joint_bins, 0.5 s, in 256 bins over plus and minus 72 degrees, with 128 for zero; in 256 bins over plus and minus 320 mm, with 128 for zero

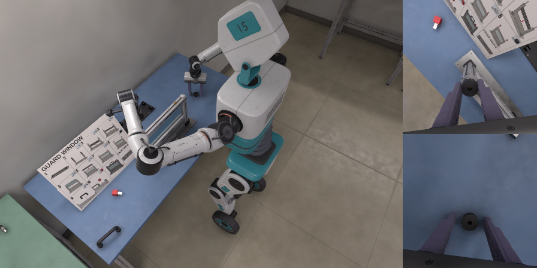R joints 84 34 -111 87 -94 65 -64, 490 -187 776, 0 0 -100, 87 49 0, 58. L joints 132 67 -125 107 -74 90 95, 414 362 1027, 0 0 -100, 86 -51 0, 32. Torso joints 372. Base. Camera -267 805 2116, 34 -46 -82, -82 -58 -1

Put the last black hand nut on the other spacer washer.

128 128 128 128 128 128 128 38 128 128 128 128 128 128 128 0 128 128 128 128
